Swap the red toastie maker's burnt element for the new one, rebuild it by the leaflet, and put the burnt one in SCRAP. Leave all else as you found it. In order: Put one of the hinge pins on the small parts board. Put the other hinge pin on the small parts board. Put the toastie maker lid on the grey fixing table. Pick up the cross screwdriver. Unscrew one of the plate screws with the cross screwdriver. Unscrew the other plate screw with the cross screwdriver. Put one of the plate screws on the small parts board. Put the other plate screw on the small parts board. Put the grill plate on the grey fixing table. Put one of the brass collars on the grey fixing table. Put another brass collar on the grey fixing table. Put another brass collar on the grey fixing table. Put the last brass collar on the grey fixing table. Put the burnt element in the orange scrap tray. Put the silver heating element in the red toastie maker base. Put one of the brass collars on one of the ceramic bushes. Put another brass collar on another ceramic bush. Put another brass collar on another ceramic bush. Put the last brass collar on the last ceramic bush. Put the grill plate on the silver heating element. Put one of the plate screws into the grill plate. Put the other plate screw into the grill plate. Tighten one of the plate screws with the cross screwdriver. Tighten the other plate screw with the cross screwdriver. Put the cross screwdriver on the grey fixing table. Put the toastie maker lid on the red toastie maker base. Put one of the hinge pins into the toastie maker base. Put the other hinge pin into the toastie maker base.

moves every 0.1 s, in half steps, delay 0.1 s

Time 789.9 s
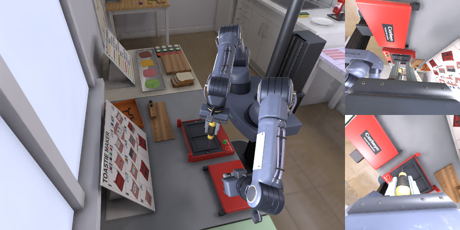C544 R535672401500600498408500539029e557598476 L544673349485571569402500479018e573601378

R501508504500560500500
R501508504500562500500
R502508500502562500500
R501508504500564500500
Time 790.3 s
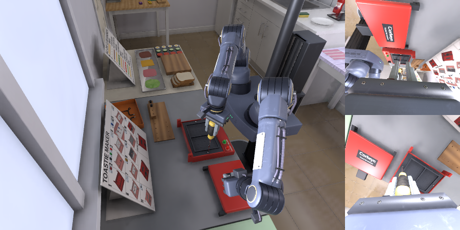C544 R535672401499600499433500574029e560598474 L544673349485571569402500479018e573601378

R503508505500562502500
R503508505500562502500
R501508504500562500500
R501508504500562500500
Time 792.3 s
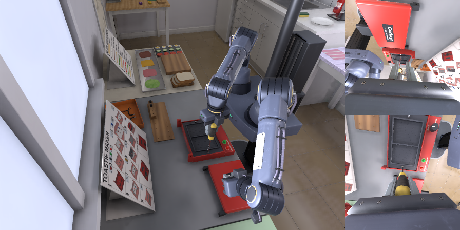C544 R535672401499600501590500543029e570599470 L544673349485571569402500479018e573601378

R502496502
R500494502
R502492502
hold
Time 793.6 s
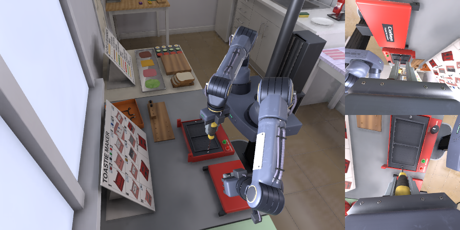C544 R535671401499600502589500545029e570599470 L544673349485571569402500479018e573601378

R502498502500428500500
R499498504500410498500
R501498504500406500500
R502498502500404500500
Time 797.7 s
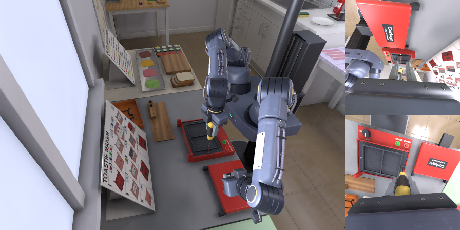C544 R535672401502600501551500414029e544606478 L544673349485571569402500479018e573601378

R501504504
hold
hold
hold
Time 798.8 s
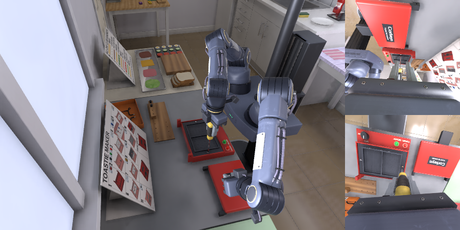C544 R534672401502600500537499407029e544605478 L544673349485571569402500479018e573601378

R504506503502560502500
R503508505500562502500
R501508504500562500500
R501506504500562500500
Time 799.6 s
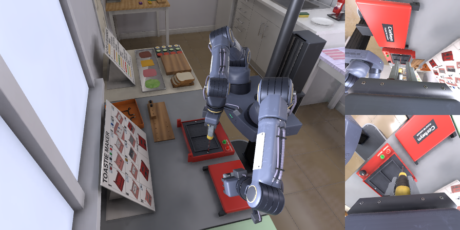C544 R535672401502600499453500412029e548602478 L544673349485571569402500479018e573601378

R502508500502562500500
R502508500502562500500
R501508504500562500500
R501506504500562500500
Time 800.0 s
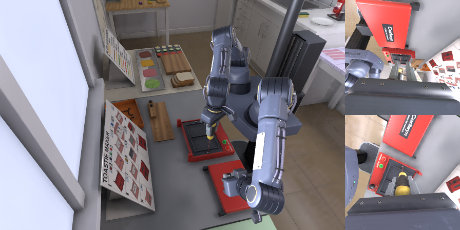C544 R535672401501600499420500440029e551601477 L544673349485571569402500479018e573601378

R501506504500562500500
R502508500502562500500
R501508504500564500500
R501508504500562500500
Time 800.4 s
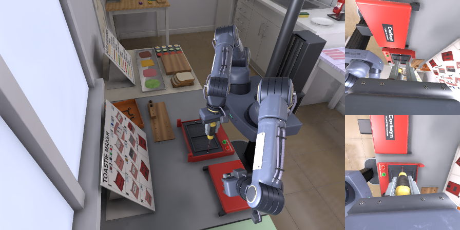C544 R535672401501600498402500479029e553600477 L544673349485571569402500479018e573601378

R501508504500562500500
R502508500502562500500
R501508504500562500500
R501508504500562500500
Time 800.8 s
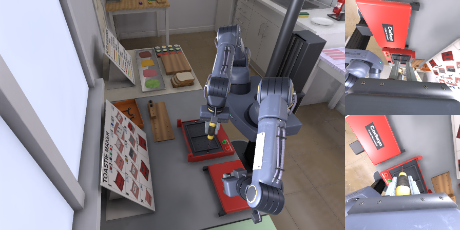C544 R535672401500600498403500522029e556599476 L544673349485571569402500479018e573601378

R499506504500562500500
R502508500502562500500
R503508505500564502500
R503508505500562502500
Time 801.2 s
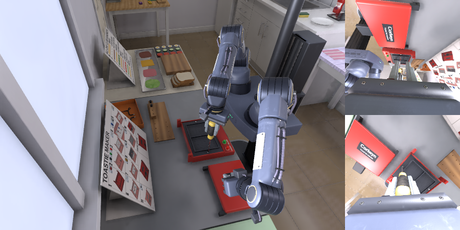C544 R535672401500600499421500561029e559598475 L544673349485571569402500479018e573601378

R499506504500562500500
R502508500502562500500
R501508504500562500500
R503508505500562502500
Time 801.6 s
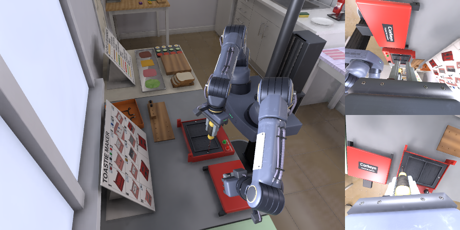C544 R535672400499600499454500589029e562598474 L544673349485571569402500479018e573601378

R501506504500562500500
R502508500502562500500
R501508504500562500500
R501508504500564500500
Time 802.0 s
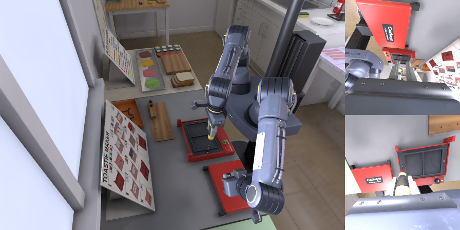C544 R535672400498600500495500600029e564598472 L544673349485571569402500479018e573601378

R501508504500562500500
R502506502502562500500
R503506505500562502500
R503506505500562502500
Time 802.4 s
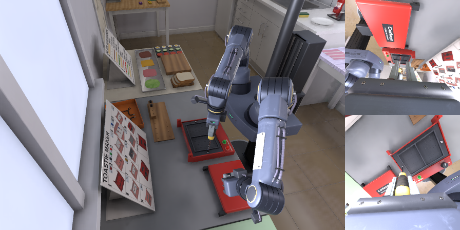C544 R535672400499600501537500593029e567599471 L544673349485571569402500479018e573601378

R501508504500564500500
R502508500502562500500
R502508500502562500500
R503506505500562502500
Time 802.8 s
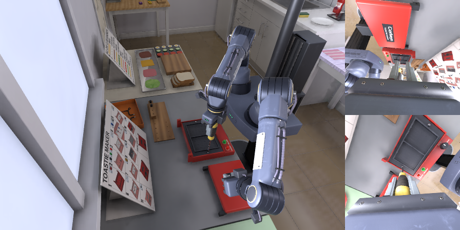C544 R535672400499600502573500568029e569600469 L544673349485571569402500479018e573601378

R503502505500548502500
R501496504500520500500
R501494504500500500500
R501494504500492500500
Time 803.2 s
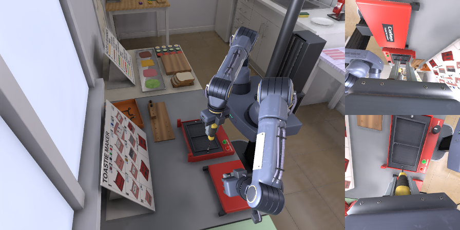C544 R535672400499600502588500548029e570599469 L544673349485571569402500479018e573601378

R501494504500492500500
hold
R500494502
R502492502
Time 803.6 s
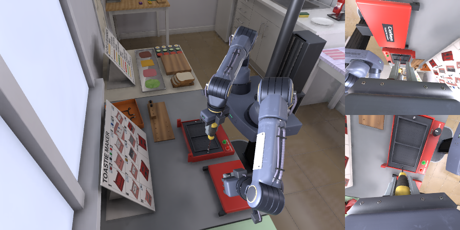C544 R535671401499600502586500551029e570599470 L544673349485571569402500479018e573601379

hold
hold
hold
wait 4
R502498502500494500500
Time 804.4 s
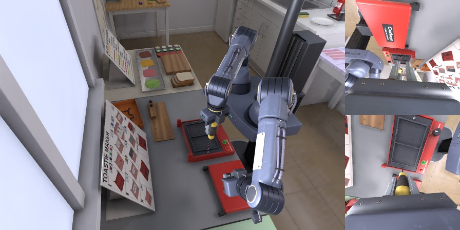C544 R535671401499600502586500551029e570599470 L544673349485571569402500479018e573601378

R502498502500462500500
R502498502500428500500
R502498500500408500500
R502498502500404500500
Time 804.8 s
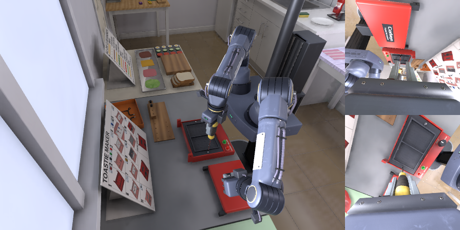C544 R535671400499600501557500582029e568599471 L544673349485571569402500479018e573601378

R502498502500404500500
R503498505498404500500
R501498504498406500500
R502496502500404500500
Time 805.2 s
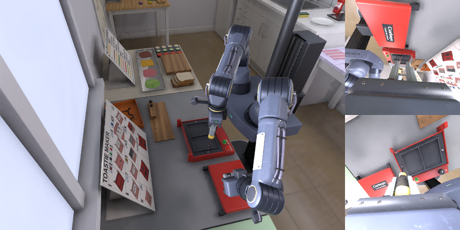C544 R535671401498600499493500600029e564597473 L544673349485571569402500479018e573601378

R502498502500404500500
R502500502500404500500
R502498502500404500500
R502498502500404500500
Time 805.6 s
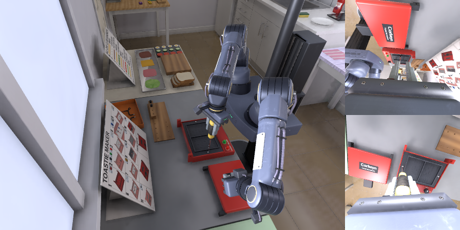C544 R535671401499600499431500573029e560598475 L544673349485571569402500479018e573601378

R504498503500404500500
R501498504500404500500
R502498502500402500500
R502498502500402500500
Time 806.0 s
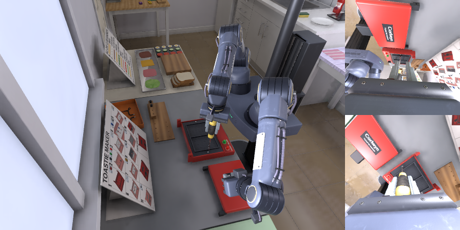C544 R535671401500600498401500514029e555599477 L544673349485571569402500479018e573601378

R504498501500404500500
R502498500500406500500
R501498504498404500500
R501498506498402500500
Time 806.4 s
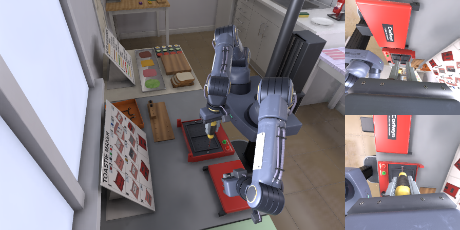C544 R535671401501600499415501448029e551600478 L544673349485571569402500479018e573601378

R502498502500404500500
R502500502500404500500
R502500500500402500500
R502498502500404500500
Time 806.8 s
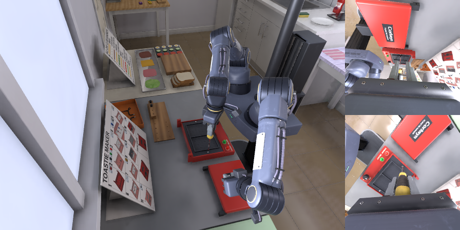C544 R535671401502600500467500406029e547603478 L544673349485571569402500479018e573601378

R502498502500406500500
R501498506498404500500
R501496506498402500500
R501496504498410500500
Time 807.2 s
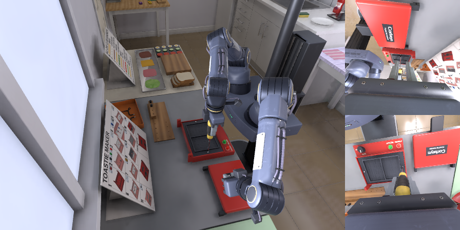C544 R534671401502600501534500406029e544605478 L544673349485571569402500479018e573601378

R502498500500442500500
R504498503500476502500
hold
hold
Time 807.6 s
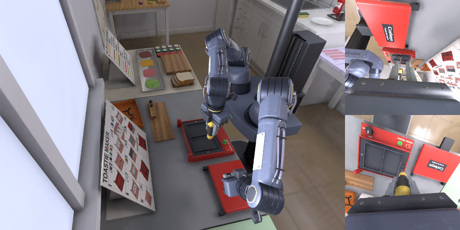C544 R535671401501600501557500418029e544605478 L544673349485571569402500479018e573601378

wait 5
R504498503
hold
hold
R502498502
hold
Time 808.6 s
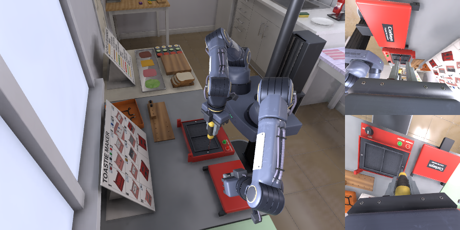C544 R535671401501600501557500418029e544605478 L544673349485571569402500479018e573601378

hold
R502500502
R502502502
R502504502
R502504502
R502504502
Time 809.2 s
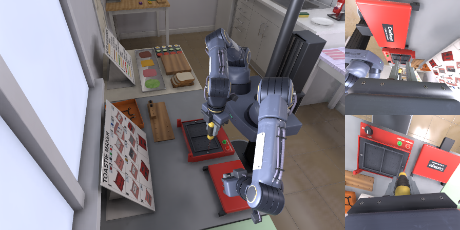C544 R535672401501600501557500418029e544606478 L544673349485571569402500479018e573601378

R502504502
R501504504
R501504504
R501506504
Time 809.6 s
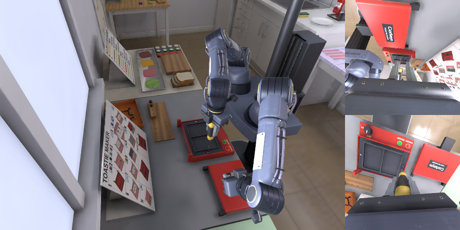C544 R535672401501600501557500418029e544606478 L544673349485571569402500479018e573601378

R502504502
hold
hold
hold
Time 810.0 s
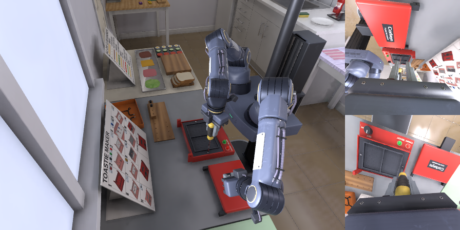C544 R535672401501600501557500418029e544606478 L544673349485571569402500479018e573601378

R501506504
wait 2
R499508504500512498500
R499508504500536498500
R502508502500554500500
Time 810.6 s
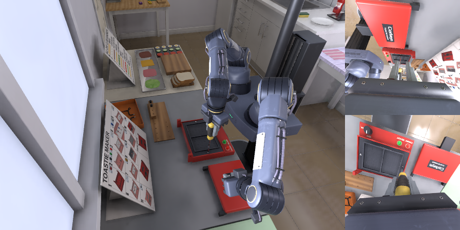C544 R535672401502600501552500415029e543605478 L544673349485571569402500479018e573601378

R502506500502562500500
R502506500502562500500
R501506504500564500500
R501508504500564500500
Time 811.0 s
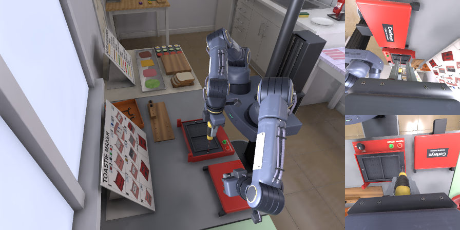C544 R535672401502600501513500401029e546604478 L544673349485571569402500479018e573601378

R502508502500564500500
R502506500502556500500
R501506504500540500500
R501508504500528500500
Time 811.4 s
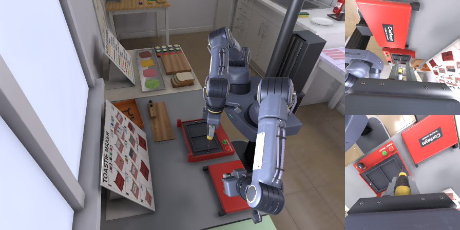C544 R535672401502600500474500403029e547603478 L544673349485571569402500479018e573601378

R502498502500492500500
hold
hold
hold
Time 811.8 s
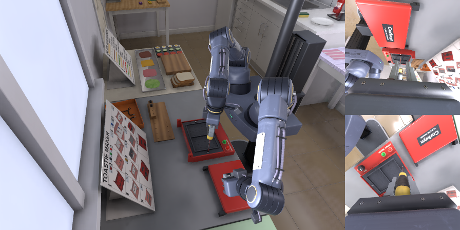C544 R535672401502600500475501403029e547603478 L544673349485571569402500479018e573601378

hold
R502490502 L501498504500500500538
R502482502 L501496504
R502466502 L501496506
R501452504 L501494508
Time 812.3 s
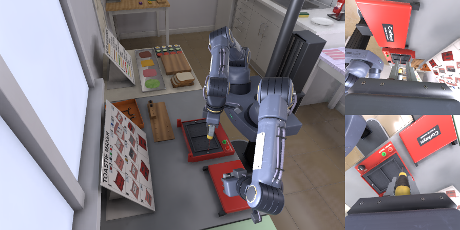C544 R535670401502600500475501403029e548603478 L544673349485571569402501479018e573600379

R501446504500504498500 L499494508
R503452506501510496500 L499492510
R503468510499520492500 L498490512
R500482512500528488500 L500488514
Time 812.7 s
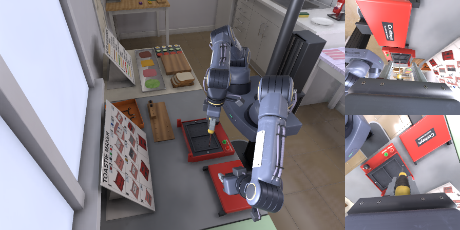C544 R535661401504600500471501404029e549601479 L543672350486571569402501479056e573599380

R500492512500532486500 L500486518
R501494510500532486500 L497484520
R504492513500532488500 L497482522
R502492512500532486500 L497482522
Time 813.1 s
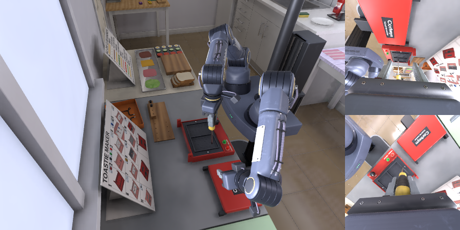C544 R535659403514599498450505413029e546601481 L543669354486571569402501479056e575596383

R500494512500532486500 L497482524
R498494512500534486500 L494480525
R500492512500532486500 L496478528
R500492512500532486500 L496476530
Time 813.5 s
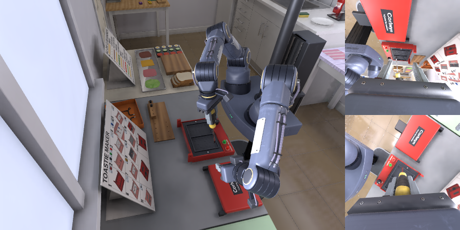C544 R535658405522597494432511427029e543599485 L541665358485571569402501479056e576592386

R500492512500532486500 L496474532
R500494512500534486500 L496474532
R502494512500534486500 L496474532500500502500
R503492510500532488500 L496474532
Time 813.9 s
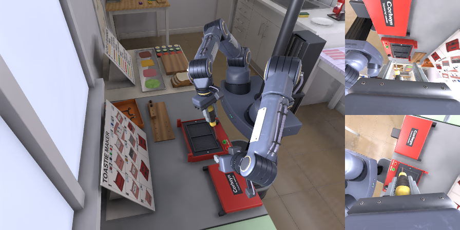C544 R535657407530595488419519445029e541598489 L540661364485571569402500479056e579587390

R503492510500532488500 L496474532
R499494510500532486500 L496474532
R499496508500532486500 L496476532
R499496508500532486500 L494474531
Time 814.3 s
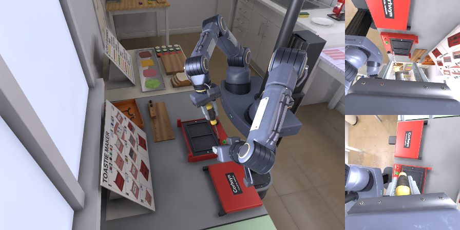C544 R534656409535592480410527465029e540595494 L539656370485571569402500479056e583583394

R501496508500532486500 L493476533502500500500
R499496510500532486500 L495476534
R499496508500532486500 L495478536
R497498508500532486500 L493480535
